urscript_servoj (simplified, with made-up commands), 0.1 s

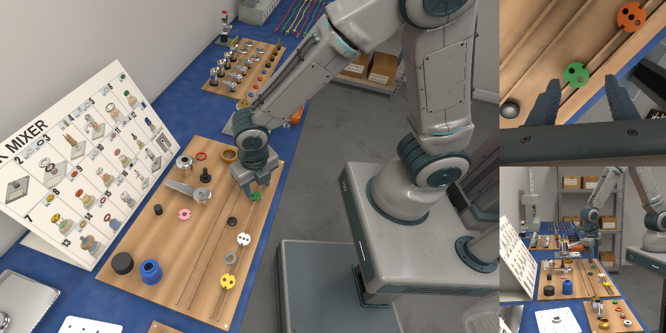R joints -2 25 -2 124 -8 41 65, 433 -19 51, -17 -10 -98, -83 -52 19, 48. Torso joints 531. Camera 499 431 641, -6 -66 -75, -100 -1 9
servoj([-0.0371, 0.4432, -0.0330, 2.1573, -0.1331, 0.7132, 1.1267])
rq_move(143)
set_torso([0.531])

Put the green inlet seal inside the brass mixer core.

servoj([-0.0423, 0.4607, -0.0337, 2.1647, -0.1359, 0.6841, 1.1312])
